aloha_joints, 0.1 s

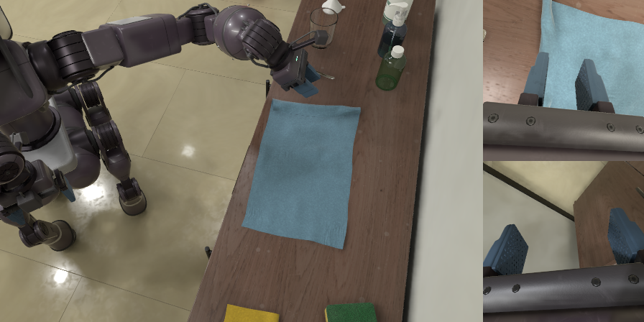R joints 135 35 -54 112 -83 112 -72, 587 75 955, 0 0 -100, 0 100 0, 94. L joints 9 70 70 109 -132 92 42, 573 723 930, 41 54 -74, 78 -63 -3, 34. Torso joints 10. Camera 1108 295 1691, -48 20 -85, 47 88 -5
[0.163, 1.230, 1.220, 1.901, -2.300, 1.600, 0.734, 0.36, 2.355, 0.606, -0.947, 1.951, -1.450, 1.962, -1.261, 1.00, 0.010]

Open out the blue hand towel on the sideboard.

[0.167, 1.225, 1.201, 1.894, -2.297, 1.592, 0.738, 0.36, 2.356, 0.605, -0.947, 1.950, -1.451, 1.962, -1.262, 1.00, 0.010]
